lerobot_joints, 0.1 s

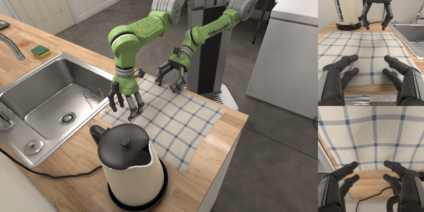R joints 33 42 22 39 142 108 68, 617 -571 968, 18 -19 -97, 72 69 0, 59, tips 18 -38 147, 18 38 146, -18 38 146, -18 -38 146. L joints -61 19 20 54 145 35 -69, 481 -399 939, 62 -66 -42, -72 -69 0, 60, tips 18 38 147, 18 -38 147, -18 -38 147, -18 38 147. Torso joints 755. Camera 1114 -477 1511, -67 4 -74, 15 98 -9
{"right_j1.pos": 33.4, "right_j2.pos": 42.5, "right_j3.pos": 21.8, "right_j4.pos": 39.3, "right_j5.pos": 142.0, "right_j6.pos": 107.6, "right_j7.pos": 68.0, "right_grip.pos": 47, "right_thumb_x.pos": 18.1, "right_thumb_y.pos": -37.7, "right_thumb_z.pos": 146.6, "right_index_x.pos": 18.4, "right_index_y.pos": 37.7, "right_index_z.pos": 146.2, "right_middle_x.pos": -18.4, "right_middle_y.pos": 37.9, "right_middle_z.pos": 146.1, "right_ring_x.pos": -18.4, "right_ring_y.pos": -37.6, "right_ring_z.pos": 146.5, "left_j1.pos": -60.6, "left_j2.pos": 18.5, "left_j3.pos": 19.8, "left_j4.pos": 53.6, "left_j5.pos": 144.6, "left_j6.pos": 34.8, "left_j7.pos": -69.5, "left_grip.pos": 47, "left_thumb_x.pos": 18.4, "left_thumb_y.pos": 38.1, "left_thumb_z.pos": 146.6, "left_index_x.pos": 18.4, "left_index_y.pos": -37.7, "left_index_z.pos": 146.5, "left_middle_x.pos": -18.4, "left_middle_y.pos": -37.8, "left_middle_z.pos": 146.5, "left_ring_x.pos": -18.4, "left_ring_y.pos": 37.7, "left_ring_z.pos": 146.5, "t1.pos": 755.2}

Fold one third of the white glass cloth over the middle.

{"right_j1.pos": 31.8, "right_j2.pos": 44.7, "right_j3.pos": 17.7, "right_j4.pos": 38.0, "right_j5.pos": 144.5, "right_j6.pos": 102.0, "right_j7.pos": 72.4, "right_grip.pos": 47, "right_thumb_x.pos": 18.0, "right_thumb_y.pos": -37.9, "right_thumb_z.pos": 146.6, "right_index_x.pos": 18.4, "right_index_y.pos": 38.1, "right_index_z.pos": 146.2, "right_middle_x.pos": -18.4, "right_middle_y.pos": 38.4, "right_middle_z.pos": 146.1, "right_ring_x.pos": -18.4, "right_ring_y.pos": -38.0, "right_ring_z.pos": 146.5, "left_j1.pos": -60.7, "left_j2.pos": 18.6, "left_j3.pos": 19.8, "left_j4.pos": 53.6, "left_j5.pos": 144.6, "left_j6.pos": 34.8, "left_j7.pos": -69.5, "left_grip.pos": 48, "left_thumb_x.pos": 18.4, "left_thumb_y.pos": 38.3, "left_thumb_z.pos": 146.6, "left_index_x.pos": 18.4, "left_index_y.pos": -37.6, "left_index_z.pos": 146.5, "left_middle_x.pos": -18.4, "left_middle_y.pos": -37.6, "left_middle_z.pos": 146.5, "left_ring_x.pos": -18.4, "left_ring_y.pos": 37.6, "left_ring_z.pos": 146.5, "t1.pos": 755.2}
